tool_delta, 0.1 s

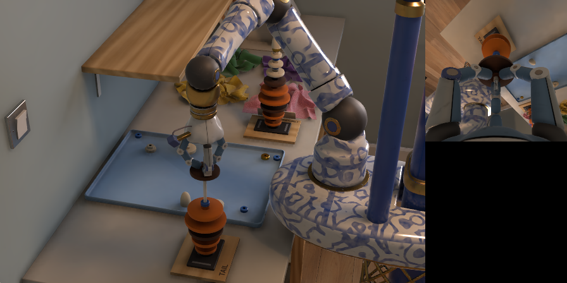R -26 907 1311, 0 100 0, -20 0 98, 16, tips 0 -16 132, 14 7 132, -14 7 131. Base. Camera 1184, 0 54 84, 100 1 0

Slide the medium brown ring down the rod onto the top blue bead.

R500500506500500500486t500506497i491495494m509495495 B500500500
